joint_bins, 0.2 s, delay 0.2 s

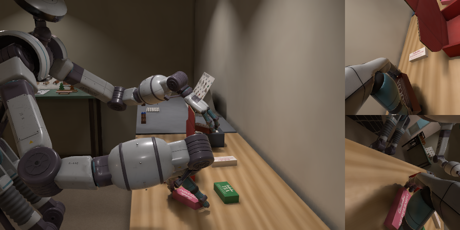R joints 52 48 -13 80 94 -99 -124, 680 -442 24, 36 25 -90, -56 83 0, 119, tips 21 -22 147, 30 138 149, 6 138 150. L joints 76 30 -48 98 40 -72 -7, 834 78 126, 27 22 -94, -66 75 -1, 116, tips 21 11 153, 30 -126 155, 6 -123 155. Torso joints 455. Base. Camera 498 -1501 566, 11 97 -23, 99 -12 0

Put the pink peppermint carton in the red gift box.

128 128 128 128 128 128 128 255 128 128 128 128 128 128 128 128 128 118 141 130 151 138 129 122 216 128 128 128 128 128 128 128 128 128 128 128 128 128
